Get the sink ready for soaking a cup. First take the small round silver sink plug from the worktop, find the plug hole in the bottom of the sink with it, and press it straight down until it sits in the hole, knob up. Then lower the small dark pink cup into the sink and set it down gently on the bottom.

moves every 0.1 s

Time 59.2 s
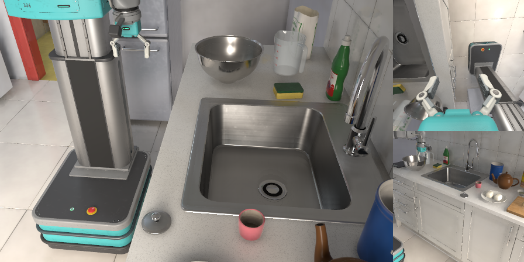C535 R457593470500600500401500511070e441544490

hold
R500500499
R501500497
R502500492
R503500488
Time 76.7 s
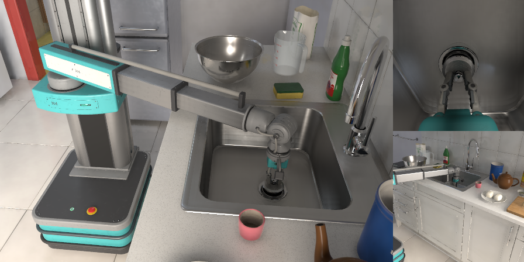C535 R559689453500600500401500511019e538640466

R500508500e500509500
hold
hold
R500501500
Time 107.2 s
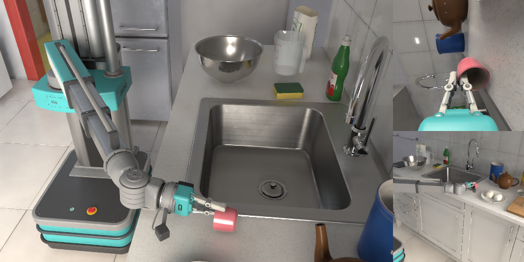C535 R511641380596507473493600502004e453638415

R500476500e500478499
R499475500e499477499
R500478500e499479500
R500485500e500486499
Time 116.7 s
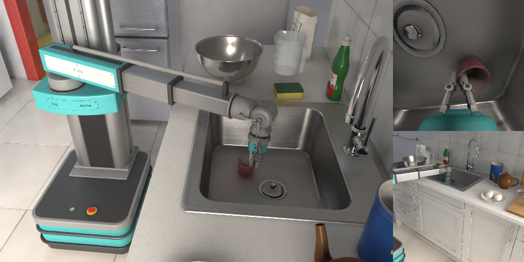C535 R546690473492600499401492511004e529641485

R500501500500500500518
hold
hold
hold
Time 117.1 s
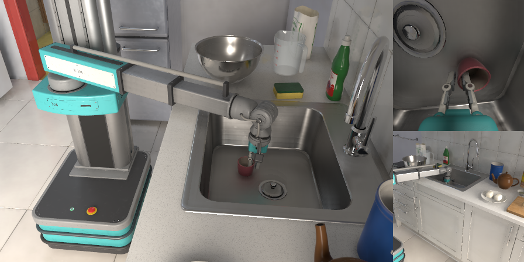C535 R546690473492600499401492511015e529641485

hold
hold
hold
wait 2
R500497500e500497500
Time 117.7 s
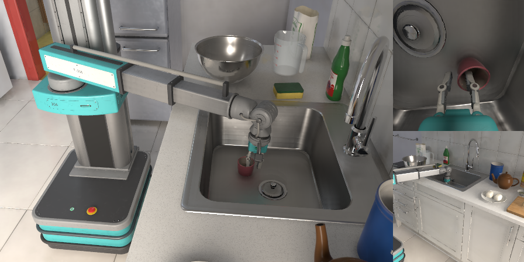C535 R546690473492600499401492511024e529641485

R500492500e500492500
R499486500e499486500
R499481500e499482500
R500477500e500479500
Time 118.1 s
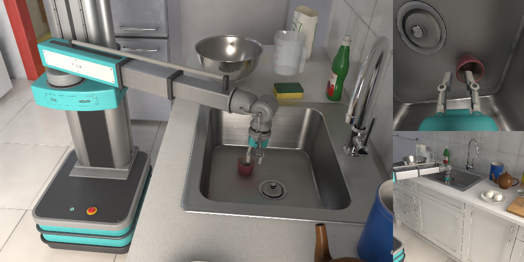C535 R546683472492600499401492511024e528636485

R500474500e501478500
R500470500e501478500
R500470500e501478500
R500472500e500478500
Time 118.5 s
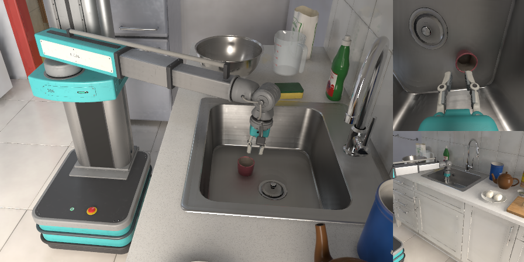C535 R546673472492600499401492511024e529626485

R500471500e500478500
R500471500e500478500
R500471500e500478500
R500471500e500478500
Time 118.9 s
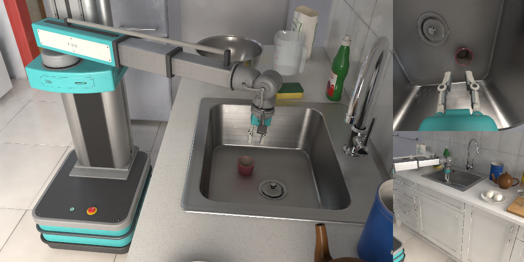C535 R546665472492600499401492511024e529616485

R500472500e500478500
R500472500e500478500
R500470500e500478500
R500471500e500478500
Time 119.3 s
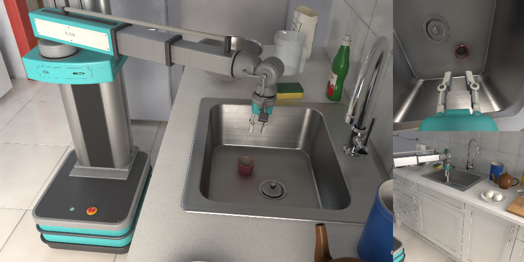C535 R546653472492600499401492511024e529606485

R500471500e500478500
R500471500e500478500
R500471500e500478500
R500471500e500478500
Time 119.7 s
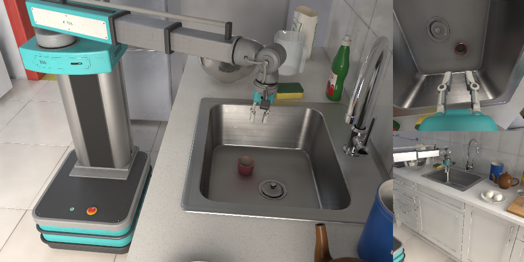C535 R546643472492600499401492511024e529596485

R500471500e500478500
R500471500e500478500
R500471500e500478500
R500473500e500478500
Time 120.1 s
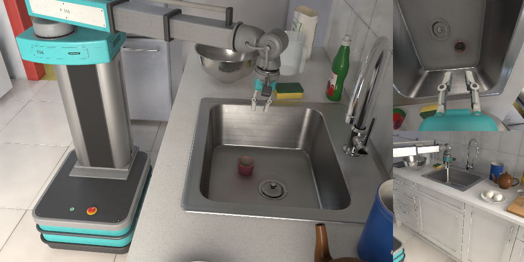C535 R546633472492600499401492511024e529586485

R500477500e499478500
R500483500e499484500
R500491500e499492500
R500498500
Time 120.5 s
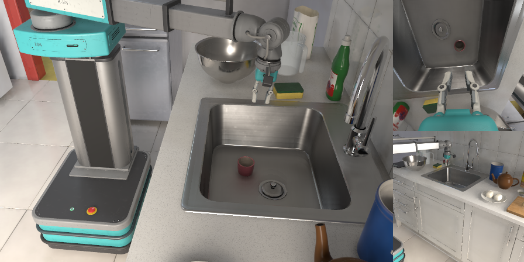C535 R546627472492600499401492511024e529579485

hold
hold
hold
R496500500500500500507
R491500501500500500515
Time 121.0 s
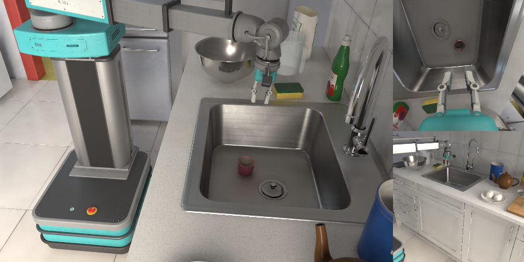C535 R545627472492600499401492511025e528579485

R484500502
R477500502500500500519
R470500503
R464500504500500500511
